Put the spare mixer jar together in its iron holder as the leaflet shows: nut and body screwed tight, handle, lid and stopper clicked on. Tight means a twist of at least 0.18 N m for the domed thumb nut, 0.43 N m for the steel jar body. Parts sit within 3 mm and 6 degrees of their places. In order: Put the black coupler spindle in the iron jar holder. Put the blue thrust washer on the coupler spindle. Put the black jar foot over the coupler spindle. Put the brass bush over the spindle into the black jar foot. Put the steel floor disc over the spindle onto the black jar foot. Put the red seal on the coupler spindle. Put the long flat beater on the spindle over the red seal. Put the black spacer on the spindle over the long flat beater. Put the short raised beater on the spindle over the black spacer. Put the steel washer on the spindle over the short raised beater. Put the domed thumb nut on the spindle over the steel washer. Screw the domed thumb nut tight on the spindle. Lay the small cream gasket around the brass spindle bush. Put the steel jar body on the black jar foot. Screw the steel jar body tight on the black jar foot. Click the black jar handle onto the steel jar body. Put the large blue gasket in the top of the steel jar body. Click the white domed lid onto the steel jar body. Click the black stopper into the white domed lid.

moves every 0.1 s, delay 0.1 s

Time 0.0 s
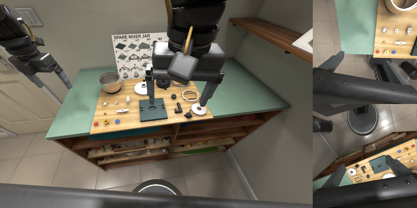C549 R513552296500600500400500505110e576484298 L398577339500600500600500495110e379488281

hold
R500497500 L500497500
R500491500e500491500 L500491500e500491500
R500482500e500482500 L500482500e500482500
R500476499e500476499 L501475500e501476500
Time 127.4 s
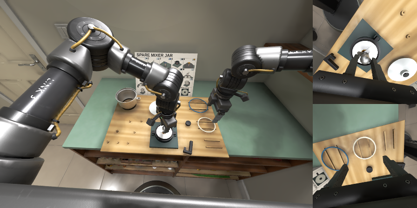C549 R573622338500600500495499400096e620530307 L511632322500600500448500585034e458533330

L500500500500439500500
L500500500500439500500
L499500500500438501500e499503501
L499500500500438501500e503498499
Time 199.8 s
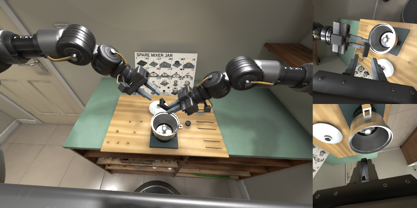C549 R513603329429571503497502400015e622545309 L499585335571571497429571504036e390530320

L513516499500499501500
L516518499
L515516500500499500500
L511511500
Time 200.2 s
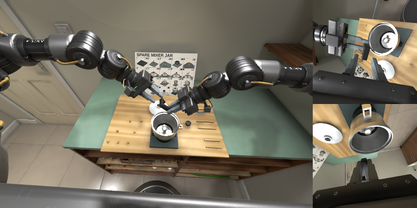C549 R513603329429571503497502400015e622545308 L504590334570571497429570503036e394533322

L506507499
L503503499
hold
hold
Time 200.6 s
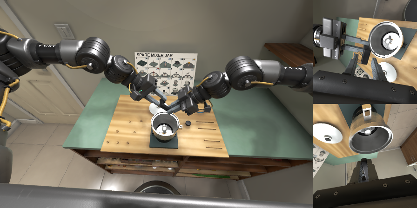C549 R513603329429571503498502400015e622545309 L507594334570571498429570503036e397535324

L500500500500500500464
hold
hold
hold
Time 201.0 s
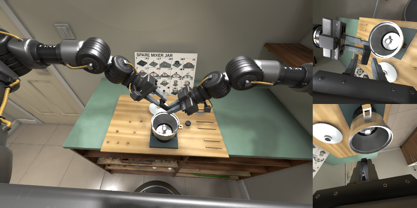C549 R513603329429571503498502400015e622545309 L507594334570571498429570503025e397535324

hold
hold
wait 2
R500500500500500500519
hold
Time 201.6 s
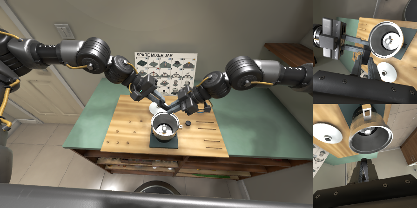C549 R513603329429571503498502400015e622545309 L507594334570571498429570503017e397535324

hold
L500499500
R505495499
R512487499
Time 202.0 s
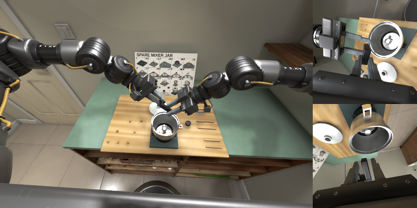C549 R514603329429571503498502400034e623545308 L507594334570571498429570503017e397535324

R523483501500500499500
R534485504500500496500
R545491509500500492500 L503501499500496502500
R554500514499500488500e515480482 L507502498500488506500
